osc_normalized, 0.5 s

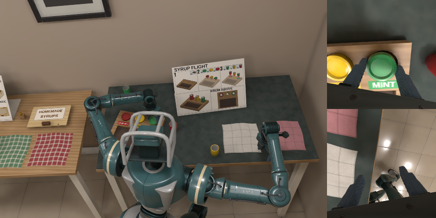R 362 -440 113, 0 0 -100, -70 -71 0, 70. L 433 211 48, 0 0 -100, -17 -99 0, 57. Base. Camera -608 -437 1547, 57 31 -76, 38 -92 -10

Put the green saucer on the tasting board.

[0.000, 0.000, 0.000, 0.000, 0.000, 0.000, -0.45, 0.004, -0.018, 0.001, 0.000, 0.000, 0.000, 0.02, 0.000, 0.000, 0.000]
